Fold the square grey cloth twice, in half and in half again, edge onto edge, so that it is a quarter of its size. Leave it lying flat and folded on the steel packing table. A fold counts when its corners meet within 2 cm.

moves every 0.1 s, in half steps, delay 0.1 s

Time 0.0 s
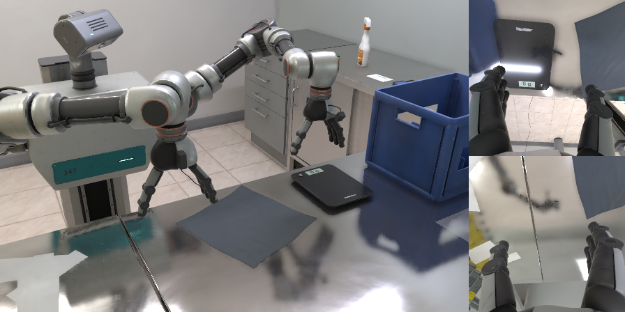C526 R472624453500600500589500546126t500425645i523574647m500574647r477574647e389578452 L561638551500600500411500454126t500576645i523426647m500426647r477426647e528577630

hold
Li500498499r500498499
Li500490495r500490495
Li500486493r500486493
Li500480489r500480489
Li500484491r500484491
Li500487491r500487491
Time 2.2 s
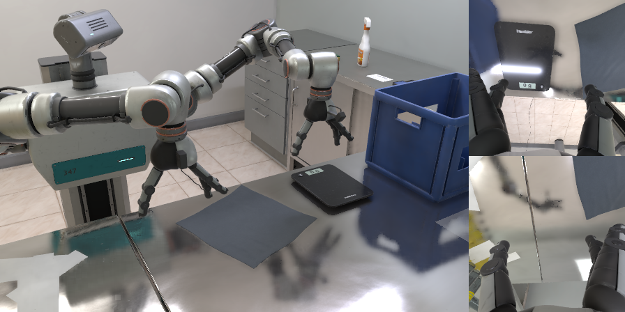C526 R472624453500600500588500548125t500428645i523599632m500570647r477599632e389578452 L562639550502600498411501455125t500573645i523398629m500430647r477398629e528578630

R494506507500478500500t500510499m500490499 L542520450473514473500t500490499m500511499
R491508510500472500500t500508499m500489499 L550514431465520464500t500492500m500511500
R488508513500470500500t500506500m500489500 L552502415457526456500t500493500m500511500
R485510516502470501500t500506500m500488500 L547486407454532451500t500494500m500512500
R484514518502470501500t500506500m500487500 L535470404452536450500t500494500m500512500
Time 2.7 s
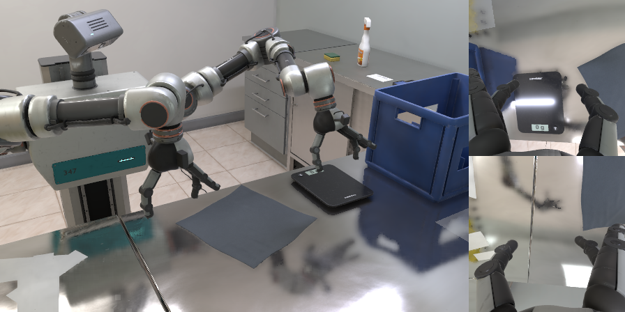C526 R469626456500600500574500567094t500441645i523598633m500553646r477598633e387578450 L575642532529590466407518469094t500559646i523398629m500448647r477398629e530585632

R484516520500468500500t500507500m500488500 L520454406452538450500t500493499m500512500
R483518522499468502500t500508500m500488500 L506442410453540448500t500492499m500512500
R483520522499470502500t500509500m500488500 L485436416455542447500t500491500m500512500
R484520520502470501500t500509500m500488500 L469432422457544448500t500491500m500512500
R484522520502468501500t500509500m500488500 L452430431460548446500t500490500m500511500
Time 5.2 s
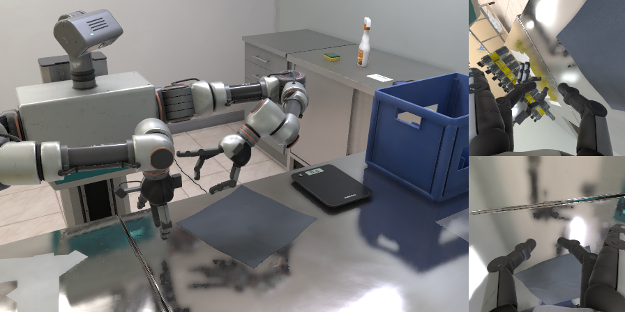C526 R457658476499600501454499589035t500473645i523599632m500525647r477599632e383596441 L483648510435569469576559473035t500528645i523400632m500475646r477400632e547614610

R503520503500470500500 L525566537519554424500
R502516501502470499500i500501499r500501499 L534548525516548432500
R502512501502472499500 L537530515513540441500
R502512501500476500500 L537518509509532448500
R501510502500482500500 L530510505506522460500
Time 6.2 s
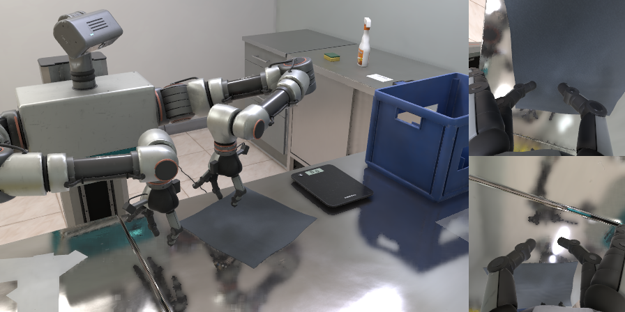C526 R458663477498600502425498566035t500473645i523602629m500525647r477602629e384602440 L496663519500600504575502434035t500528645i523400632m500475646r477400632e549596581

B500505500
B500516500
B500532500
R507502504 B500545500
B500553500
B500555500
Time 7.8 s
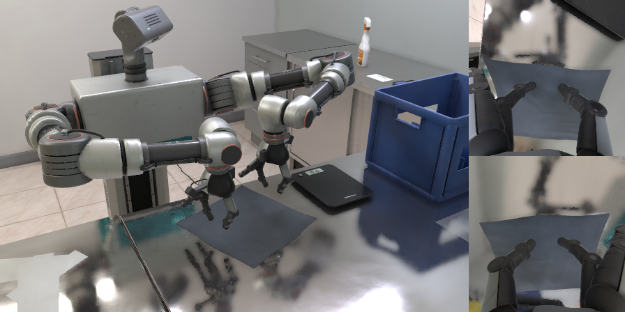C526 R491664494498600502425498566035t500473645i523602629m500525647r477602629e417602457 L529663536501600504575502434035t500528645i523400632m500475646r477400632e582596597

hold
hold
hold
R500514500 L498514499
R496528499 L494528498
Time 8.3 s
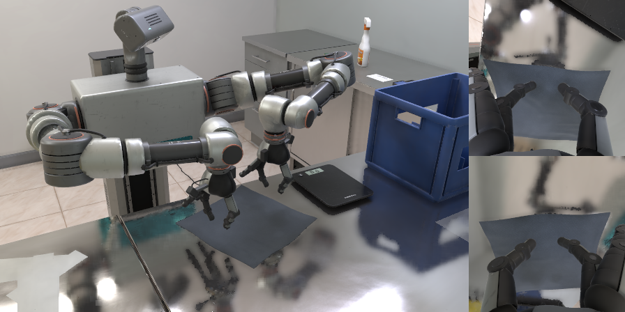C526 R492664494498600502425498566035t500473645i523602629m500525647r477602629e418602457 L530663536501600504575502434035t500528645i523400632m500475646r477400632e582596597

R495536496 L492536498500498500500
R495540496500498500500 L494540498
R498536499 L498536501
R499528502 L499528502
R499520502 L500520500
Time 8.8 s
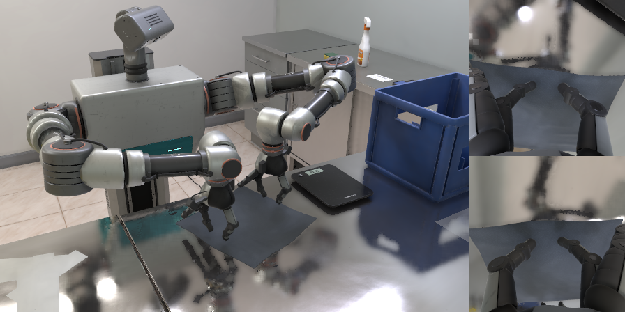C526 R491673493498600502425498566035t500473645i523602629m500525647r477602629e417607456 L528673536501600504576502435035t500528645i523400632m500475646r477400632e583599594

R500512500 L500512500
R500506500
L500504500
Lt500500501
hold
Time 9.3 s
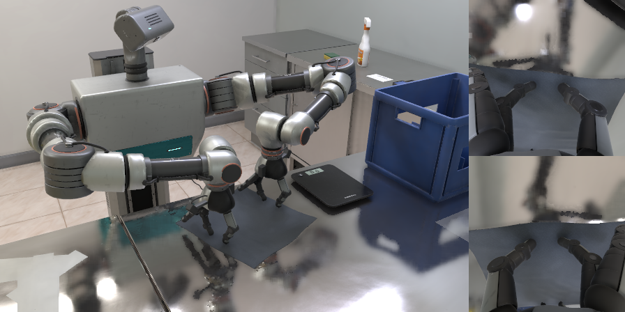C526 R491675493499600501425498566035t500473645i523602629m500525647r477602629e418608456 L528675536501600504576501435035t500527644i523400632m500475646r477400632e583600593

Rt500502500m500497500 Lt500499501i500497497m500502501r500497497
Rt500504500m500495500 Lt500496500m500504500
L500506500m500505500
Rt500504500m500495500 Lt500495500i500497497m500505500r500497497
Rt500504500m500495500 Lm500505500
R500506500m500495500 Lt500496500m500505500
Rt500504501m500495500 Lt500496500m500505500
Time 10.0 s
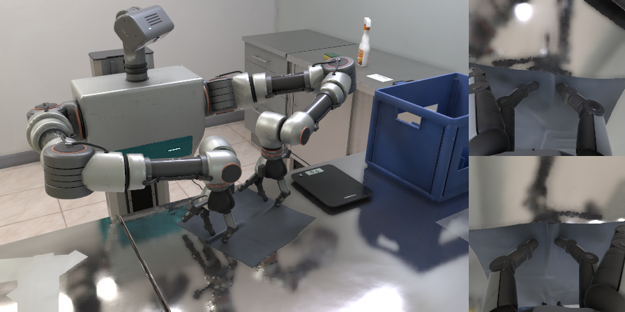C526 R491675493499600501425498566025t500477644i523602629m500520647r477602629e418608456 L528675536501600503576501434026t500523645i523401632m500480647r477401632e583600593

Rm500495500 Lt500496500m500505500
Rt500503501m500495500 Lm500505500
Rt500504500m500495500 Lt500496500m500504500
Rt500504500m500495500 L502506501t500497501m500504501
R500504500t500504500m500495500 Lt500497501m500504501
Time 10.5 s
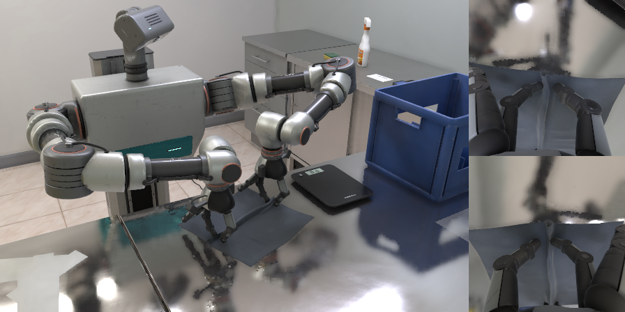C526 R491675493499600501425498566013t500482645i523602629m500513647r477602629e418608456 L528675536501600504576501434014t500519644i523401632m500487646r477401632e583600593

Rt500504500m500495500 Lt500497501m500504501
R500506500m500495500 L500508500t500496500m500505500
Rt500503501m500495500 Lt500496500m500505500
Rt500503501m500496500 L502506501t500496500m500505500
Rt500503501m500496500 L502506501m500505500
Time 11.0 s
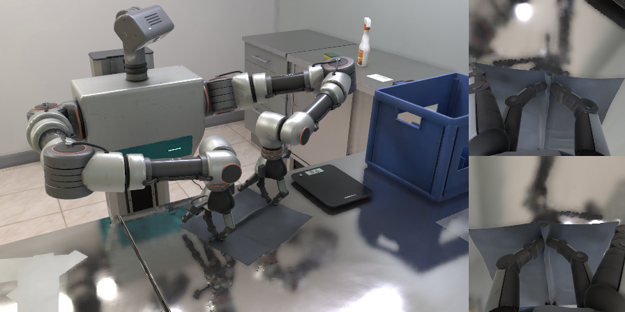C526 R491675494499600501424498566001t500487644i523602629m500505646r477602629e418608456 L528675536501600504576501434004t500515644i523401632m500493647r477401632e583600593

Rt500504500m500495500 Lt500496500m500506500
Rt500503499m500494498 Lt500497499m500505498
R501506498t500508496i500496504m500486493r500496504 Lt500492497i500499499m500512494r500499499
Rt500514494i500494505m500479489r500494505 Lt500487494i500502502m500519489r500502502
Ri500494505m500479488r500494505 Lt500486494i500505504m500520489r500505504
Ri500494505r500494505 Li500506504r500506504
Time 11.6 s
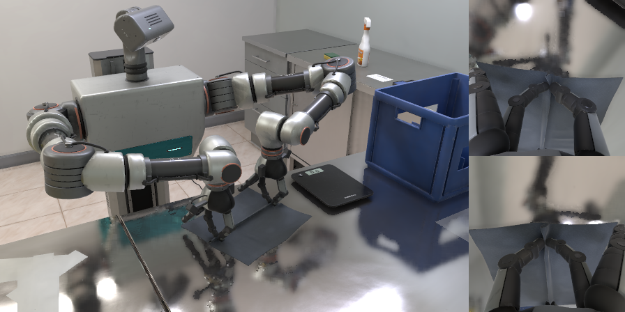C526 R491675494499600501424498565000t500488645i523600632m500504647r477600632e418608456 L528675536501600504575501434000t500513645i523403634m500497647r477403634e583600593

Ri500494505r500494505 Li500506504r500506504
Ri500493505r500493505 Li500506504r500506504
Li500507504r500507504
Li500507504r500507504
Ri500496502r500496502 Lr500506503
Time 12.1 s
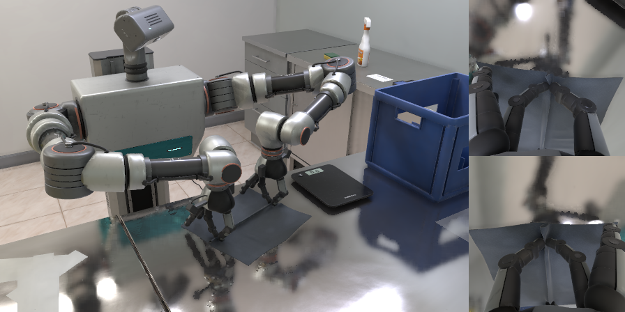C526 R491675494499600501424498566000t500488645i523590639m500504647r477590639e418608456 L528675536501600504575502434000t500513645i523411640m500497647r477411640e583600593

Ri500495503r500495503 Li500506503r500506503
Ri500495503r500495503 Lr500505503
Ri500495503r500495503 Li500505502r500505502
Li500504502
hold
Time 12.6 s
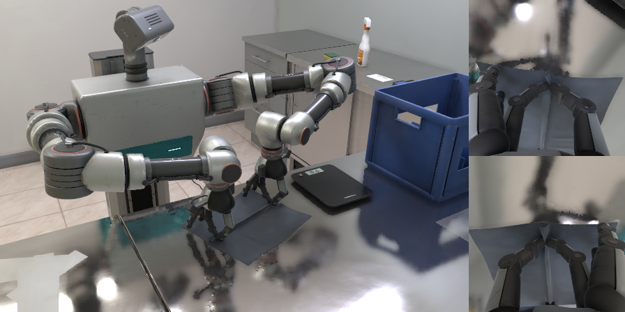C526 R491675494499600501424498566000t500488645i523584643m500504647r477584643e418608456 L528675536501600504575502434000t500513645i523419644m500497647r477420644e583600593

Lr500501500
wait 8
R501494498 L502494501
R500478500 L502478501
R502454501 L500456500
R500434500 L499434502
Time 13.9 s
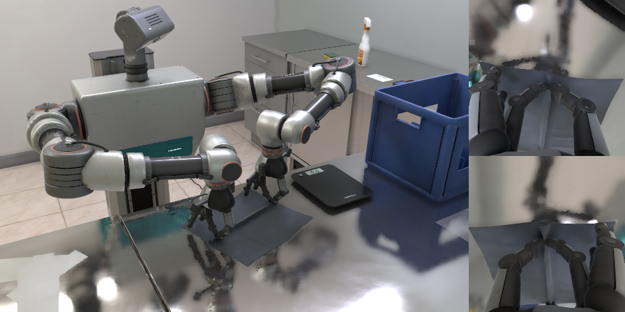C526 R491673493498600502424498566000t500488645i523582644m500504647r477582644e417607456 L528673536501600504576502434000t500513645i523422645m500497647r477423645e583600594

R499418502 L498418501
R500410500 L498410499e494466513
R500408500 L501408498e491462510
R500410500 L501410498e491464508
R500420500 L500420500
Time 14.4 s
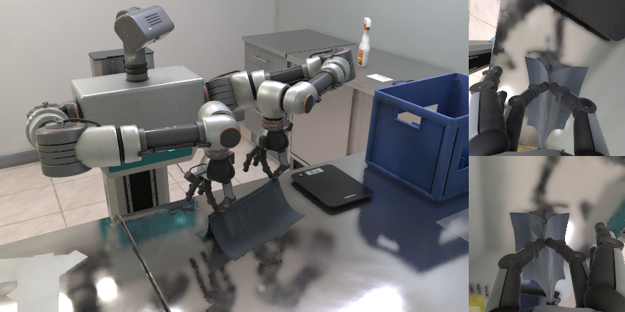C526 R491651493498600501425498566000t500488645i523582644m500504647r477582644e416595458 L528651536501600504576502434000t500513645i523422645m500497647r477423645e581592598

R502434501 L500434500
R502456501 L501454498
R500472500 L500472500
R501486498 L500486500
hold
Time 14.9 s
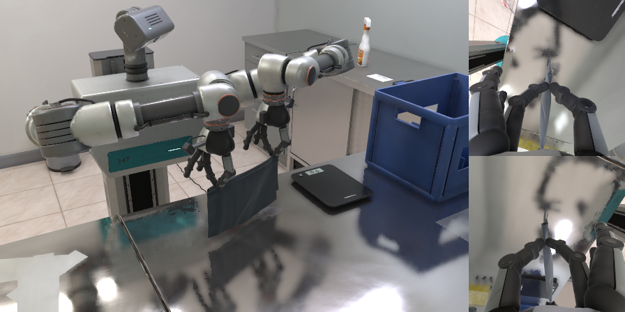C526 R491635494498600501424498566000t500488645i523582644m500504647r477582644e416587461 L528635536501600504575502434000t500513644i523422645m500497647r477423645e580587598

hold
R500502500
hold
hold
hold
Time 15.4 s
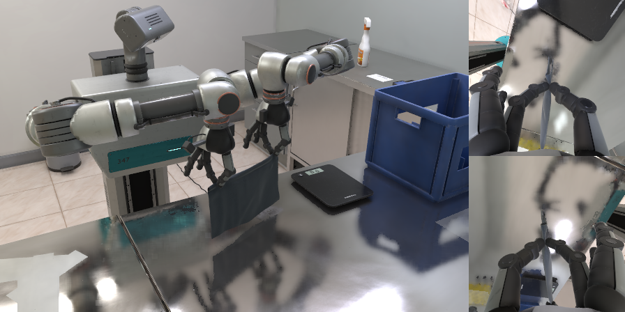C526 R491634493498600501424498566000t500488645i523582644m500504647r477582644e416587461 L528635536501600504575502434000t500513644i523422645m500497647r477423645e580586598

hold
hold
hold
hold
hold
